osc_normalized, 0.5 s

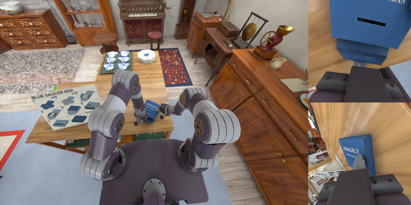R 443 -66 47, 44 58 -68, -40 -55 -73, 0. L 366 64 23, 0 1 -100, -54 -84 -1, 0. Base. Camera 11 -6 814, 55 -4 -83, -8 -100 0

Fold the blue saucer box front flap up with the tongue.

[0.000, 0.000, 0.000, 0.000, 0.000, 0.000, 1.00, 0.031, -0.022, 0.040, 0.000, 0.000, 0.000, 0.99, 0.000, 0.000, 0.000]
